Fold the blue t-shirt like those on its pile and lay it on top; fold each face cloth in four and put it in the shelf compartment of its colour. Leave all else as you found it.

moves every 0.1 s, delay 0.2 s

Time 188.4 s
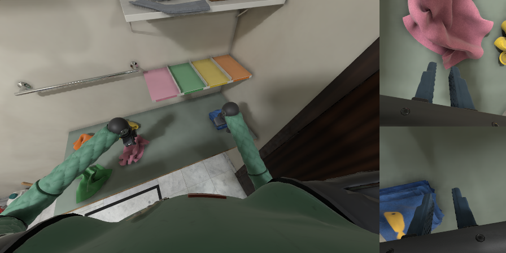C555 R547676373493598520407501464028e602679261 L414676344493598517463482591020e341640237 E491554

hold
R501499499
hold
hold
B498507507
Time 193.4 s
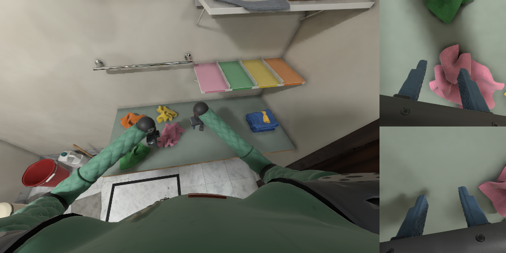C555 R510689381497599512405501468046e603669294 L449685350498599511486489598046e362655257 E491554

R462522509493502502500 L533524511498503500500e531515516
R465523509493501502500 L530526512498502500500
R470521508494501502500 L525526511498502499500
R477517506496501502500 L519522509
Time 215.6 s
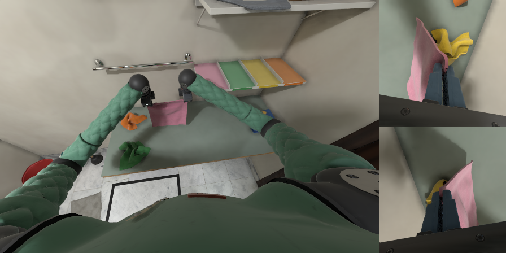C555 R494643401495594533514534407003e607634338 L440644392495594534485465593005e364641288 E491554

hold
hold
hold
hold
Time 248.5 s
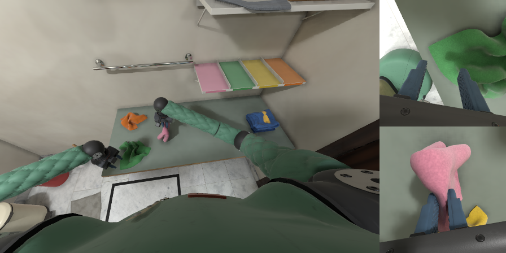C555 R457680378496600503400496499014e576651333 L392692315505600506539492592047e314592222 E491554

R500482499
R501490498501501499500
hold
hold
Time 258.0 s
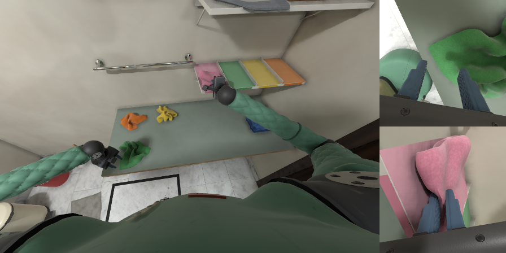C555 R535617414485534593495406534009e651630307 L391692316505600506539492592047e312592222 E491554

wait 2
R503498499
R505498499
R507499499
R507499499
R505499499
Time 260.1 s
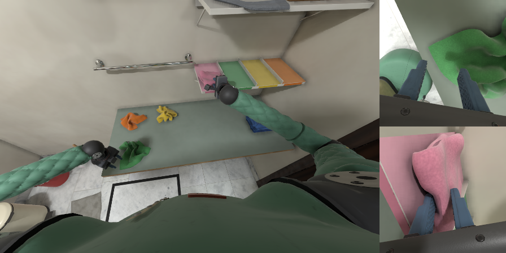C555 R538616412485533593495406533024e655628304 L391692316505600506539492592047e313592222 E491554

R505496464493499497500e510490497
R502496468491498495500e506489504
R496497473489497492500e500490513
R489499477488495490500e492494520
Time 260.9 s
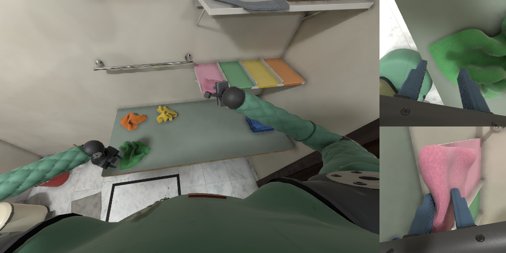C555 R534615390486555582478417551026e655622310 L390692316505600506539492592047e312592222 E491554

R493499495
hold
R501499499499500500500
hold
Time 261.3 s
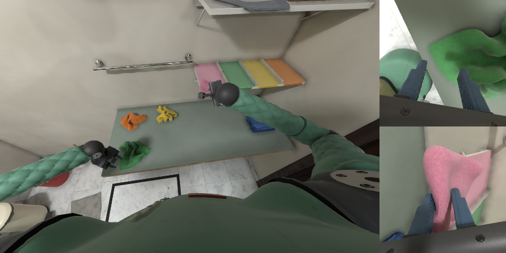C555 R529615388487561578470422555026e651623314 L391692316505600506539492592047e313592222 E491554

hold
hold
hold
R502499499500500500490
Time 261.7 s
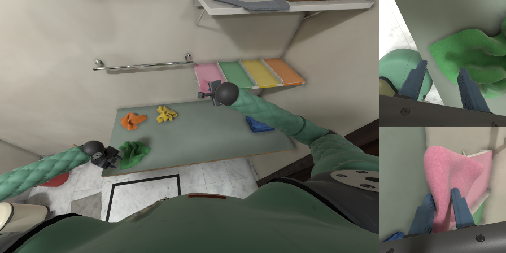C555 R529615388487562578470423556026e650623315 L391692316505600506539492592047e313592222 E491554

R502499499500500500490
R502499499500500500490
R501499499500500500492
R501499499501500500492
R501499499501500501495
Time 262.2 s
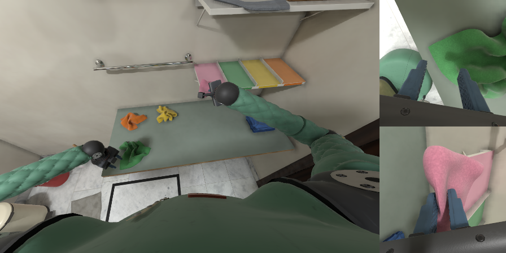C555 R529615388488562578470423556011e651623315 L391692316505600506539492592047e312592222 E491554

R501499499500500501495
R502498499500500500495
R501498499500500500495
R501499499500500500495
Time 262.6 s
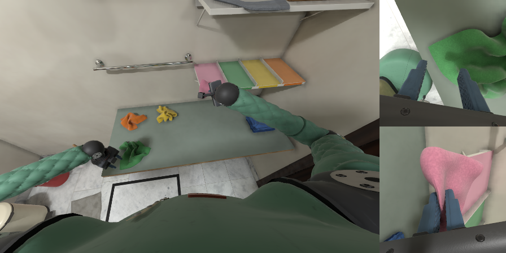C555 R529615388487561578470423556010e651624315 L391692316505600506539492592047e312592222 E491554

hold
hold
hold
R504491501502501502500
R507482504503502504500
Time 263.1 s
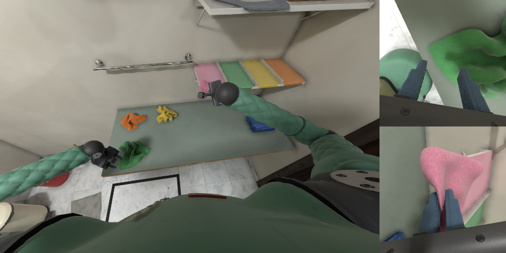C555 R529615388487562578470423556009e650624315 L391692316505600506539492592047e313592222 E491554

R509474507504503505500e502493505
R509470510505504506500e502492506
R509469513506504507500e500494505
R508471515506504507500e499496505
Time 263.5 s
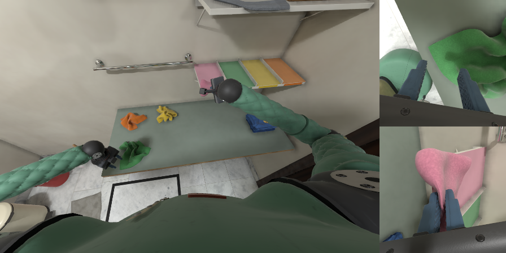C555 R531607390487558581476419554009e652621316 L391692316505600506539492592047e312592222 E491554

R508470518505503506500
R508470520505502505500
R507472522505502504500
R506475524505502504500
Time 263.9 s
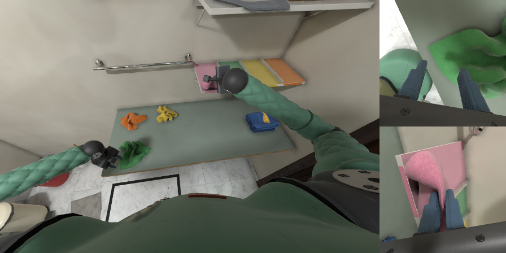C555 R534595397486551585486414549009e652618318 L390692316505600506539492592047e312592222 E491554

R505479526505502505500e493497510
R504486526504502504500
R502491527503501503500
R499496528
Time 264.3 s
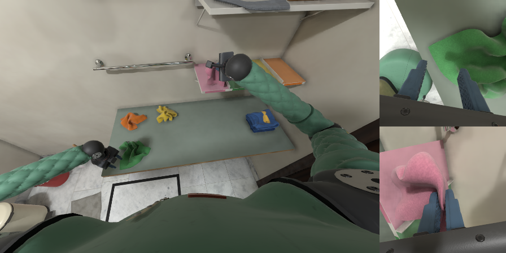C555 R536587406486546588491411545009e650617321 L390692316505600506539492592047e312592222 E491554

R498498530502500501500e487502512
R497498532e486500514
R498498532e485501514
R498498532e484502514
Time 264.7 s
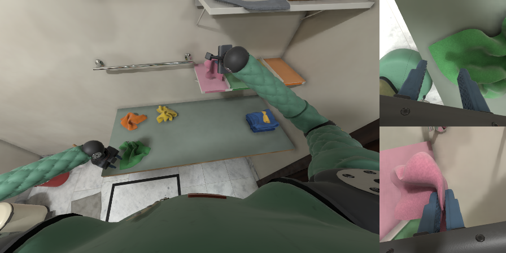C555 R535585421486543589493410543009e645617326 L391692315505600506539492592047e312592222 E491554

R497499530502500501500e484502513
R496499530e483502513
R496503531e482503513
R496507532e481504513
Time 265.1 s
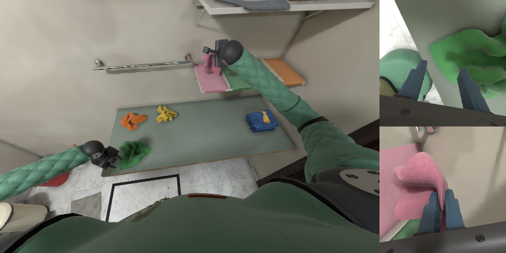C555 R533585433485543589493410542009e641617330 L391692315505600506539492592047e312592222 E491554

R497511528e484505510
R498513519
R502511499499500500500
R505507481497500500500
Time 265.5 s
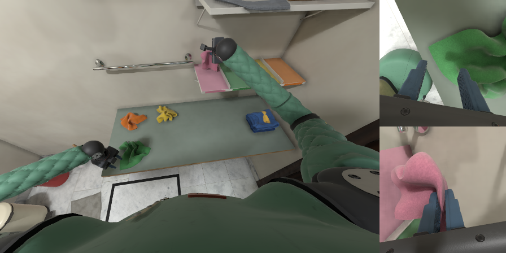C555 R531589447485542589494409542009e635619335 L391692315505600506539492592047e313591222 E491554

R507506469495500500500
R507509466494501499500e510500491
R506512467494501499500e510500491
R506514470494500499500e509501491
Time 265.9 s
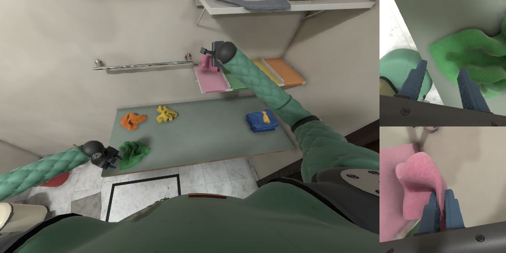C555 R532592441485546588493411545009e637619332 L391692315505600506539492592047e313591221 E491554

R506518471492500499500e508502491
R507519472491500499500
R506520473490500499500
R505522475489500499500
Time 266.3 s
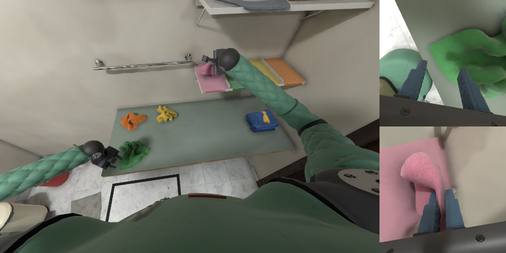C555 R534599429487554583491416553009e643619327 L391692315505600506539492592047e312591222 E491554

R504524480489500499500
R504524485490500499500e500502498
R503520489492500499500
R502514492495500499500
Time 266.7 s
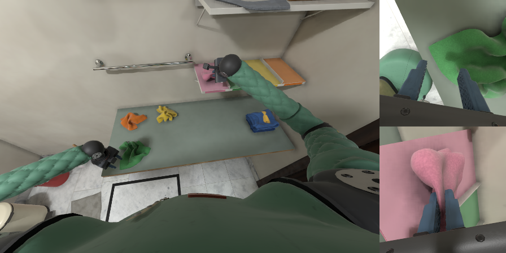C555 R536608419488565575490424564009e645621323 L391692315505600506539492592047e312592222 E491554

R501507495497500499500
hold
R502499499499500500500
R502499499499500500500
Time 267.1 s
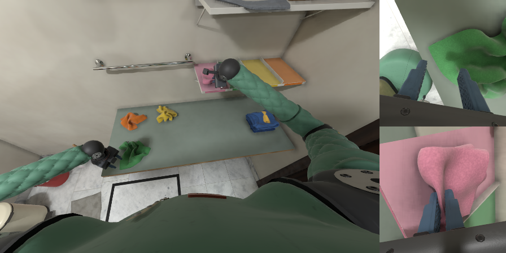C555 R536615416489571570489429570009e646621322 L391692315505600506539492592047e312592222 E491554

hold
R501499499500500500540
R501498498500500500540
R502496496499500500540
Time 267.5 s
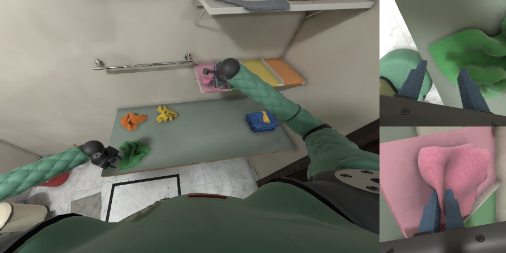C555 R536615416489571569489430571009e646621322 L391692315505600506539492592047e312591222 E491554

R502495495499500500533
R502495494500500500500
R501499492
R502499492
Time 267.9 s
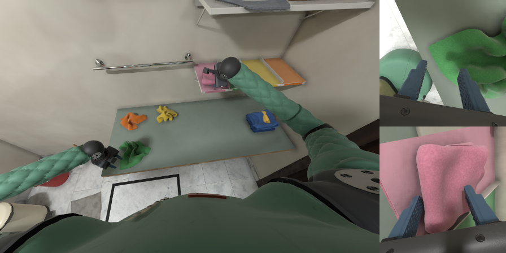C555 R537614414489572569489430571061e646621322 L391692315505600506539492592047e312592222 E491554

R502499492
R502499492
hold
hold
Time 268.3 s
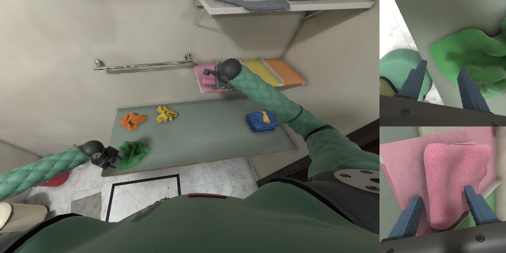C555 R537614411489572569489430571061e647621321 L391692315505600506539492592047e312591222 E491554

hold
R502494488 L501500500500500501496
R502489476e505495497 L501501499500499501500
R499487465498497497500e505492500 L501501499500498500500
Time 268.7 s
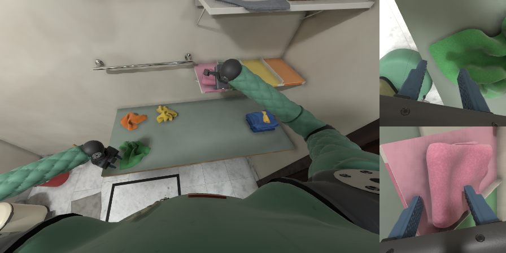C555 R537614411489572569489430571062e647621321 L390692315505600506539492592047e312592222 E491554

R493489461497494494500e500493506 L501501498500498500500
R483493461495491491500 L501502499500498500500
R476496466494489490500 L501502499500498500500
R471499470494488490500 L500502500500498500500
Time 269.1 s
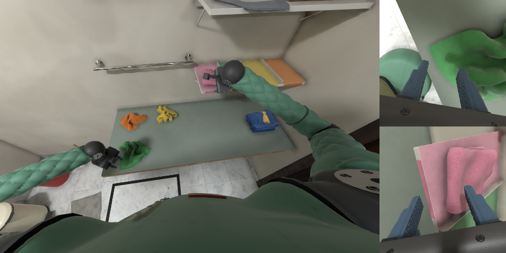C555 R534609395489575565479434572062e648618322 L390693316504600506536493593043e313593223 E491554

R471502475494488491500 L500501500500498501500
R472508479494488492500e476502521 L500501499500498501500
R471513479493487492500 L501501498500498500500
R469518480494487492500 L501501498500498500500
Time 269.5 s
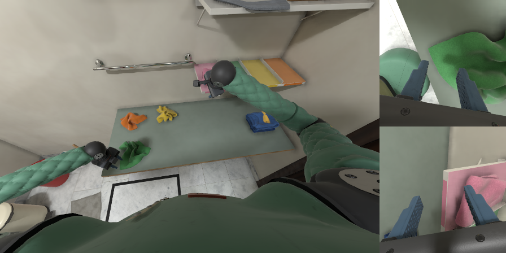C555 R522611384490581557458445572062e639619331 L391695315504600506533493594043e313594222 E491554

R467522480494486492500 L501501499500498500500
R467525482494487493500 L501502499500498500500
R467528482493487493500e470510513 L501502499500497501500
R466531482493487492500e469510513 L501501499
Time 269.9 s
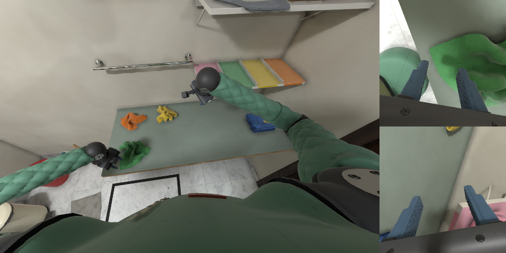C555 R508620377489587548439456566062e628623337 L391696315504600506531493595043e314595222 E491554

R468531483494487492500e471507513 L501501499500498500500
R466532482494487492500e474495520 L501502499500498500500
R468531484494487493500e474493519 L502502498500498500500
R467530485494487493500e470500515 L502502498500498500500
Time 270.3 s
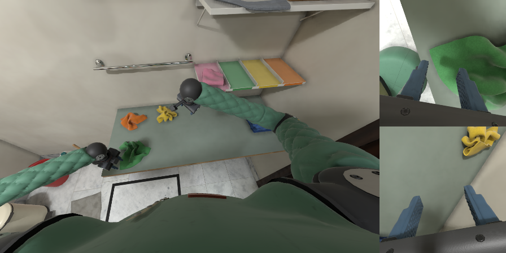C555 R494633370492592538423470556062e616625343 L391697315503600506527493596043e314596222 E491554

R467529485494487494500e466509510 L501502499500498500500
R467527486495488496500e467511507 L501502499500497501500
R468527487495489498500e470511504 L501501499
R466528487495490499500e469511503 L502501499500498500500
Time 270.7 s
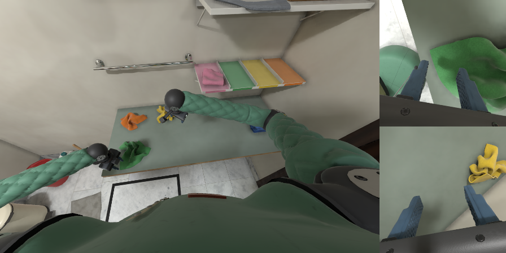C555 R481645364495595530412481544062e607626347 L391699315503600506525494597043e315596222 E491554

R465528487495490499500 L501501499501498500500
R464528487495489499500 L501501499501498500500
R463530486495489499500 L501501499500498500500
R465530486496489499500 L501501499500498500500
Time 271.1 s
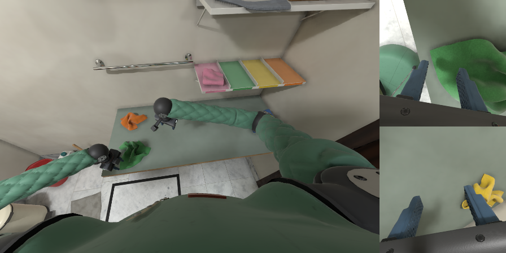C555 R467657359494597522406487532062e595630348 L391700315502600507522493597043e315597222 E491554

R465531486495489499500e466509500 L501501499500498501500
R468530487495489498500e468506500 L501501499500498501500
R468531487495489499500e467507498 L501502499500497500500
R469533487496489499500e467509497 L501502499
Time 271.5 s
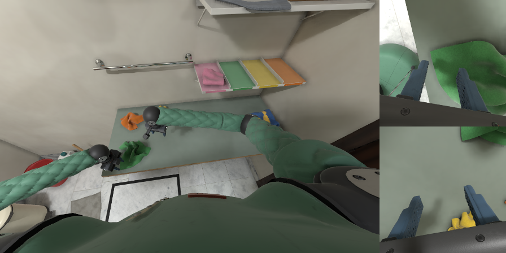C555 R450672353493599513402491515062e578636347 L392701315501600506519493598043e316599222 E491554

R470533489496490499500e468509496 L501502499500498500500
R472534490496491499500e469509495 L501502499500498501500
R474534491496492500500e471509493 L501502499500497501500
R478534492496494500500 L502503498500497500500
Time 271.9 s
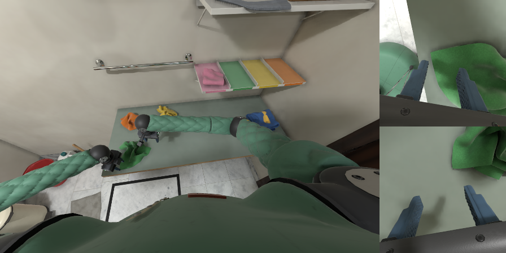C555 R437687349494600506400494501062e566640346 L392703315501600506515493599043e317600222 E491554

R481532495497496500500e477515485 L502502499500497500500
R485526496498497501500e480515485 L501502499
R490518496498498501500 L501501499500498500500
R496508498
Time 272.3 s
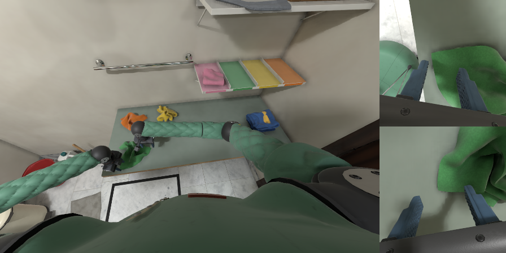C555 R429701346495600500400495494062e558645340 L392704314501600506512494599043e317601222 E491554

R500502499
hold
hold
R503501501501500500476 L500501499
R505504503 L499504499
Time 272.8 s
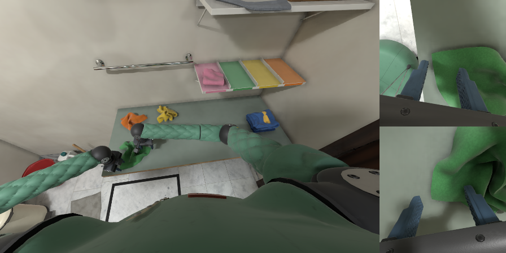C555 R427703346494600499400494494062e557646339 L392705314501600506510494599043e317601222 E491554

R505508503500500501500 L499506499500500501500
R504510502 L499508499
R503511501500500501500 L500508499
R501510500 L501507499
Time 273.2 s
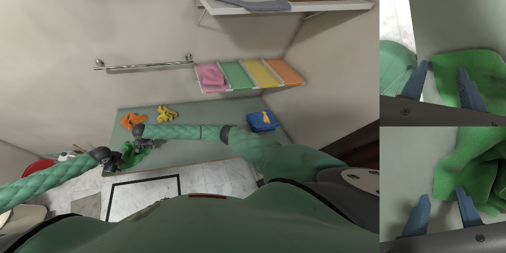C555 R429706347493600500400493494038e559647339 L391707314500600506510494599043e318603222 E491554

R500508499 L501505499
R500506499 L501504499
hold
L501500500
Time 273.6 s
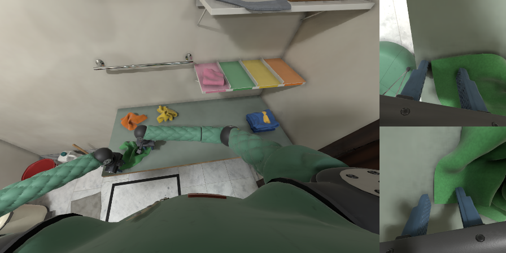C555 R429710348493600500400493494037e558648337 L391710314500600506510494599043e318604222 E491554

hold
hold
R501502499500500499492 L501500500500500500492
R501503499
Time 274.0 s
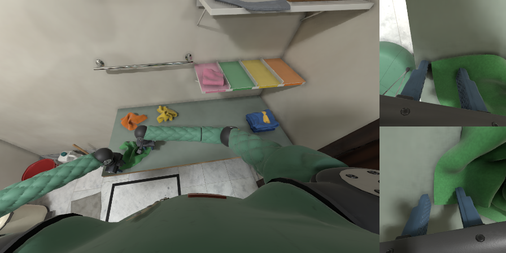C555 R428710348492600500401492494037e558648338 L391711315500600506510494599042e318604223 E491554

R502503499500500499492 L502501499500500500492
R503503500
R503503500500500499492 L502500498500500500492
hold
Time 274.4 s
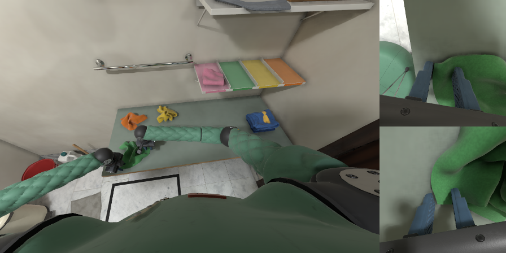C555 R428710348492600500401492493025e558648337 L391711315500600507510493599030e318605222 E491554

R503503499500500499492 L501501497499500500492
hold
R503503500500500499495 L501501497499500500494
hold
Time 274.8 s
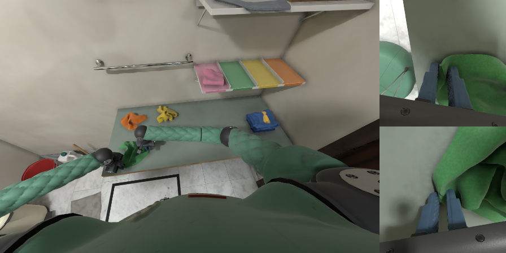C555 R428711348492600499401492493012e558648337 L391711315501600508510492599016e318604222 E491554

R504503500500500499497 L501501497499500500497
hold
L501501497499500500497
hold
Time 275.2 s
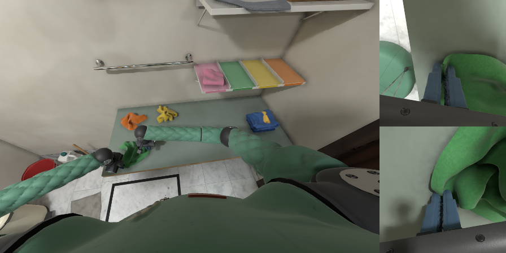C555 R428710348491600499401491493004e558648337 L391710315501600508510492599007e318604222 E491554

R504503500501500498497
hold
hold
R504494500500502498500 L502492498498499501500
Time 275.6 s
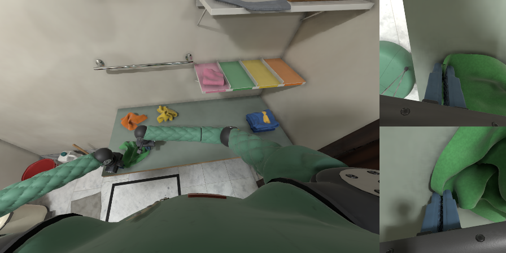C555 R428710348492600500401492493003e558648337 L391710315501600508510492599005e318604222 E491554

R504484500499504498500 L502482500
R504473501500508498500e496494506 L502473504499498501500
R505469502501512499500e497494506 L503469505500498501500
R507470502502514499500 L504469506501498501500
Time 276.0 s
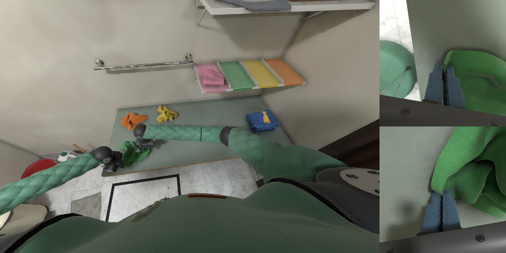C555 R429705348494600500400494499003e558647338 L392704316500600506508494599005e318602223 E491554

R509472503502516499500 L504471508501498501500
R512473504503517499500 L506473510501497500500
R515475505503517499500 L507475511501497500500
R516478506503516499500 L507478511501498500500
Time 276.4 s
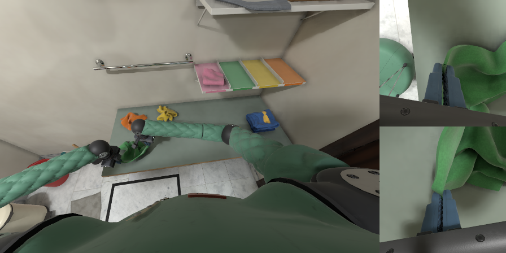C555 R432694350496600503402495518003e560647339 L393694319499600507506493600005e316599224 E491554

R516482505502515500500 L506482510501498500500
R514487504502512500500e505499501 L506488507501498500500
R511490502502508500500 L505491506
R506494502501504499500 L504495503
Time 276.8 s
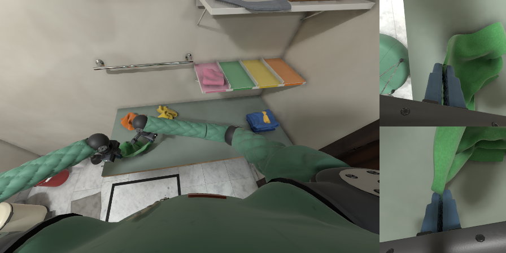C555 R438686352497600508408495539003e564648338 L395686323499600509503492600005e316599226 E491554

hold
L501499499
hold
hold
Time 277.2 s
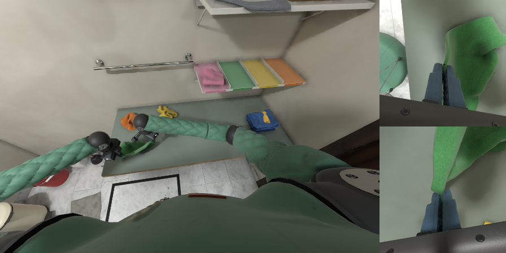C555 R440685353499600509410495544003e565647338 L396685324499600509502491600005e317600227 E491554

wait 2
R507491502501504501500 L505491504501499500500
R514483505502508502500 L510482510502498500500
R522475510503512503500 L515474516503497500500
R527471512503514503500 L517471520504497501500
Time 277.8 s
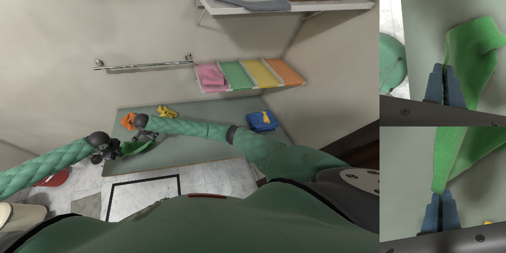C555 R440684353499600509411495545003e566647338 L396684325499600509502491600005e317601228 E491554

R529468515504516503500 L519468523505497501500
R527471515504515503500e518495502 L519469524505496500500
R525472516504515503500e516494503 L519470525504496500500
R524473517503515503500e514496502 L519473525504497500500
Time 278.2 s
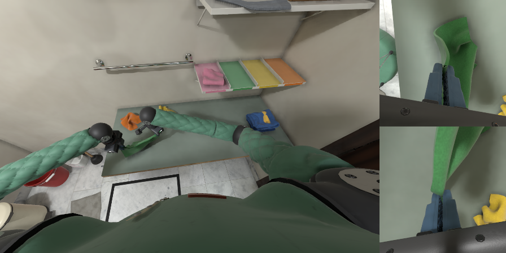C555 R451671359496599515423487563003e576646338 L403671334497599515497484599005e320606236 E491554

R525475518503516503500e514498500 L520476525504497500500
R526478518504516503500e515498499 L520478525505496500500
R526480517504515503500e515498499 L520480527505496500500
R527482517504515503500e515498498 L519482528504497501500
